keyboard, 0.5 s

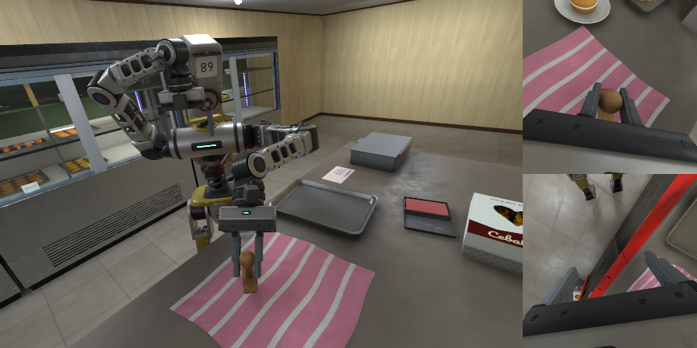R -218 194 683, 0 100 0, 100 0 8, 110. L -58 373 343, -6 71 -70, -100 0 9, 30. Camera 445, -4 44 90, 100 8 0

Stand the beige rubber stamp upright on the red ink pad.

L> d82 r38 w32 q13 x10
